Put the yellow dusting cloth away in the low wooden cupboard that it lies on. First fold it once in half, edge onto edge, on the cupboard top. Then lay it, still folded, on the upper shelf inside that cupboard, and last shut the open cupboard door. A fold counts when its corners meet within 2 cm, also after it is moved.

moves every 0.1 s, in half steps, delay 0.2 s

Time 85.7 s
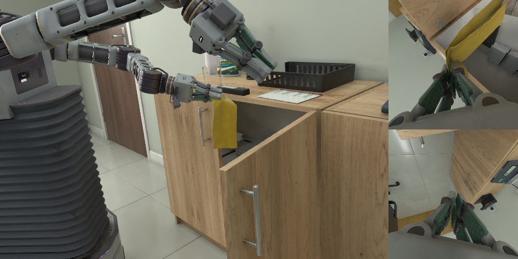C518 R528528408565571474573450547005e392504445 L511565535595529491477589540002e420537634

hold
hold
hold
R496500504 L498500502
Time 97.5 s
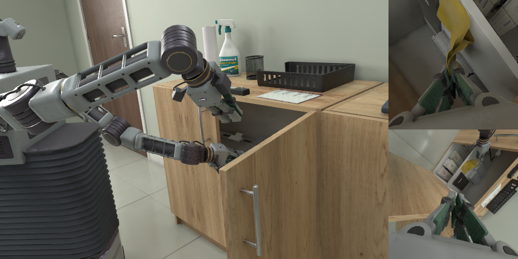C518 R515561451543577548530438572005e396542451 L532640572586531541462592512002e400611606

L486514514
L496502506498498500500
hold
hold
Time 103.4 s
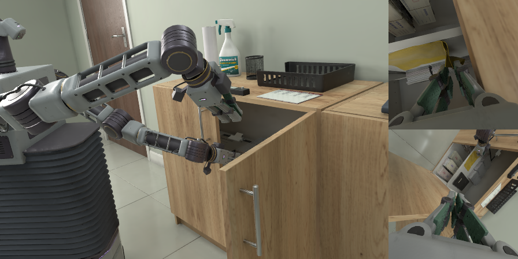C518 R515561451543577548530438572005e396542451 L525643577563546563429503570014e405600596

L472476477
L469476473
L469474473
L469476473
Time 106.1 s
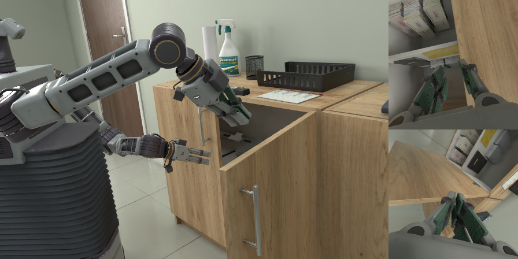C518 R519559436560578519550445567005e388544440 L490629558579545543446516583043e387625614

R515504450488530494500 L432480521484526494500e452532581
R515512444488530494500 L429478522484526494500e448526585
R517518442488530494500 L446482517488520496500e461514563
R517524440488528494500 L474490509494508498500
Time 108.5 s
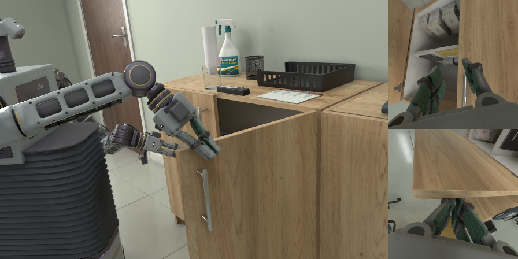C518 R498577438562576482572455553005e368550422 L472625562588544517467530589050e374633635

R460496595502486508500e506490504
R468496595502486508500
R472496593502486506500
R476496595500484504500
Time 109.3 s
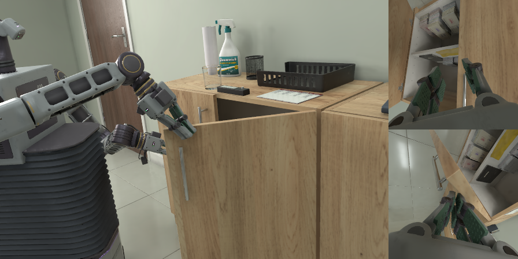C518 R484577479559581496562458567005e370548423 L472625562588544517467530589050e374633635

R502496596500484496500
R506496594500484496500e539496531
R512496592500486496500e543494537
R516496592500486496500e545496541
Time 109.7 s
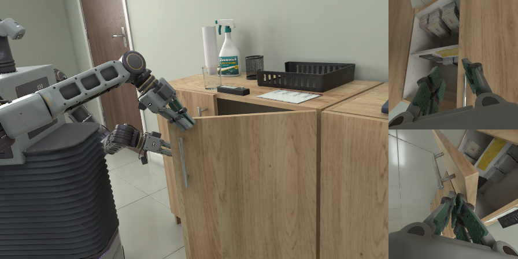C518 R484577497560580502554458573005e376548428 L472625562588544517467530589050e374633635

R520498590500486496500e547500547
R526494589502486496500e547496551
R530498589502486496500
R536496587500488496500
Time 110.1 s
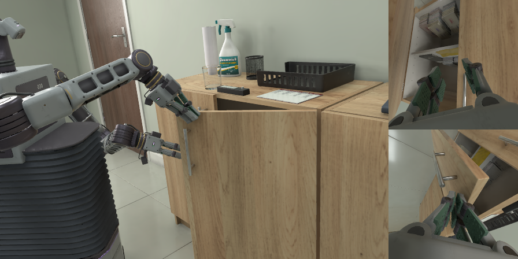C518 R489577516562578508545456578005e385547436 L472625562588544517467530589050e374632635

R540498583500490496500
R544496581500490496500
R548496577502490496500
R548496571502492496500
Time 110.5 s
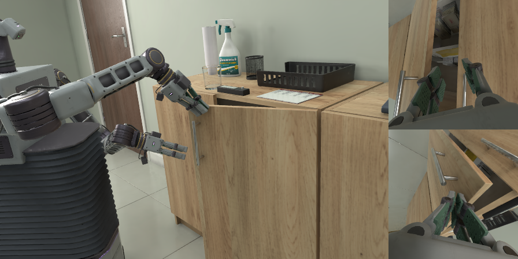C518 R497577534562577514538455581005e395546449 L472625562588544517467530589050e374633635

R545496559500494496500
R543496551500494496500
R539496541502496496500
R533496533502498496500
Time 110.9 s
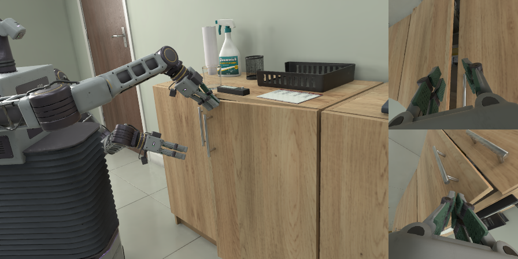C518 R509577550563576518532454583005e404547467 L472625562588544517467530589050e374633635

R525496525500498496500
R522496520
R514496510
R502496502502500498519
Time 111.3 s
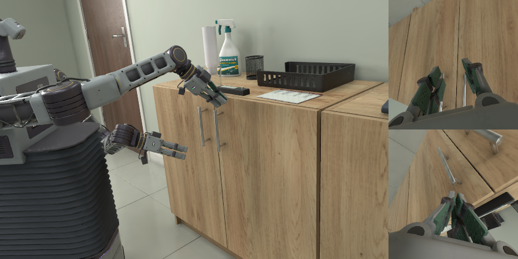C518 R515577557564575519529453583005e407547475 L472625562588544517467530589050e374633635

R482490486
R463484471500498500537
R445474457
R433464449500500500523
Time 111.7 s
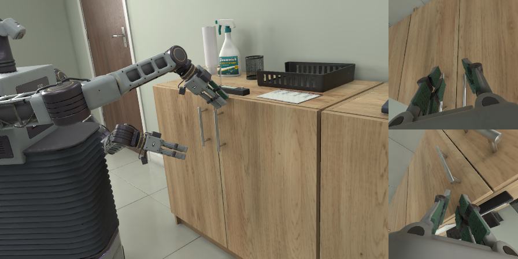C518 R513577555564574520529452583029e406547474 L472625562588544517467530589050e374633635

R433460449
R443464457
R463476471
R484488488
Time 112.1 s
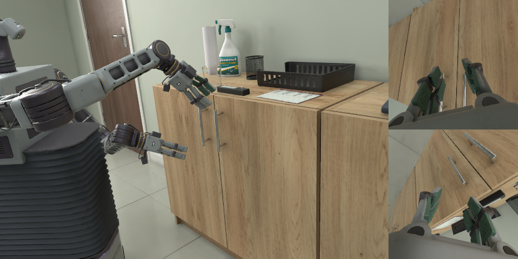C518 R500570545565574520528452583060e400545459 L472625562588544517467530589050e374633635

hold
hold
hold
hold
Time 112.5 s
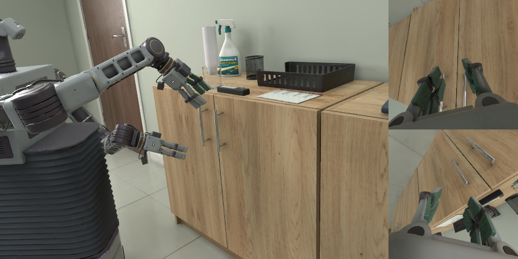C518 R497568542564574520529452583060e398544454 L472625562588544517467530589050e374633635

R498496500
R500496498 L498498498
hold
R500496498
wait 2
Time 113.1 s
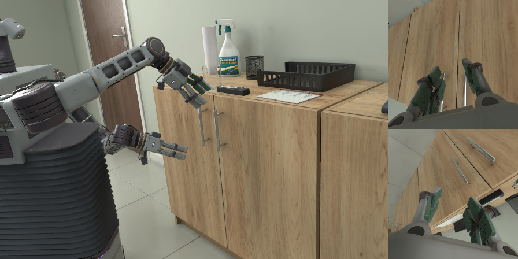C518 R498568542564574520529453583060e398544454 L472625562588544517467530589050e374633635

hold
hold
hold
hold
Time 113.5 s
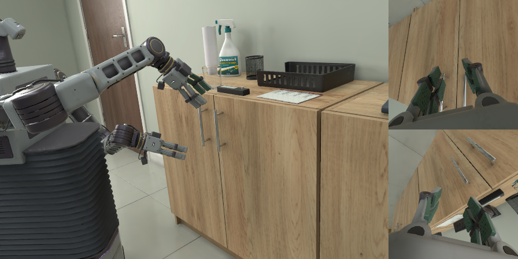C518 R498568542564574520529453583060e398544454 L472625562588544517467530589050e374633635

hold
hold
hold
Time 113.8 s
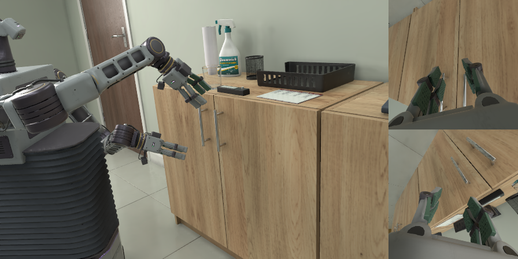C518 R498568542564574520529453583060e398544454 L472625562588544517467530589050e374633635

hold
hold
hold
hold
hold
L500496500
done
